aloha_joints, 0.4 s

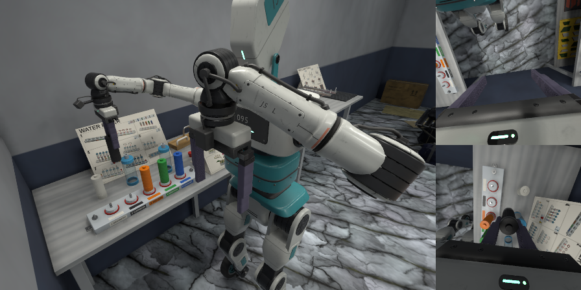R joints 102 73 -85 91 -86 107 19, 435 -461 1071, 0 -1 -100, -1 -100 1, 41. L joints 110 37 -74 98 112 -115 69, 406 170 1186, 0 0 -100, 0 100 0, 128. Torso joints 392. Base. Camera 669 468 1516, -58 -66 -48, -74 67 -2
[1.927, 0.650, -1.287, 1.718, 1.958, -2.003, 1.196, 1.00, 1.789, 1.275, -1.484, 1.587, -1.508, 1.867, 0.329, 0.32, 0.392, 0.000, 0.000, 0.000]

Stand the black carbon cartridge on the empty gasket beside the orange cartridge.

[1.923, 0.653, -1.288, 1.725, 1.956, -1.999, 1.197, 1.00, 1.749, 1.189, -1.505, 1.729, -1.468, 1.789, 0.559, 0.24, 0.394, 0.000, 0.000, 0.000]
